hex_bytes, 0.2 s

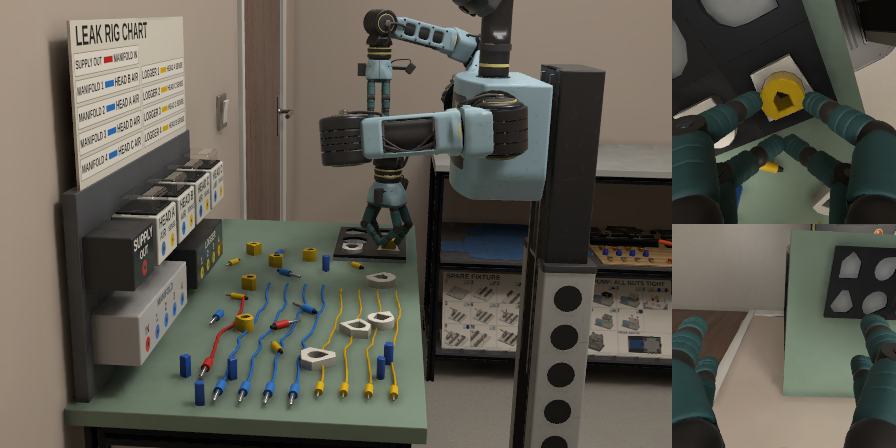R 110 256 2084, 0 100 0, -3 0 -100, 112, tips 19 -66 131, 19 66 131, -19 66 131, -19 -66 131. L 117 496 1758, -1 100 1, 86 1 -51, 28, tips 19 21 130, 19 -23 131, -19 -6 126, -19 6 126. Base. Camera 542, 0 25 97, 100 -2 0

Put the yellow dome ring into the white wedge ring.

800800800800800800000800800800800800800800800800800800800802800839800800800E26800800800800800800800800800800800800800800800
